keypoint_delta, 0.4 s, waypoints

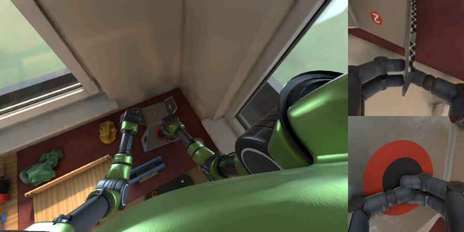R -71 966 373, -37 86 35, -43 -49 76, 0, tips 0 2 124, 12 1 128, -12 5 127. L -249 868 462, 11 74 66, -86 41 -32, 0, tips 0 9 126, 12 -8 129, -12 -8 129. Base. Camera 968, 0 89 46, 100 0 0

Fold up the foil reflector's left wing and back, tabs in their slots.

R504516496495496504496495504t500510492i500491494m500486494 L515492444513491509515494502t500494497i500506497m500505498 B500500500
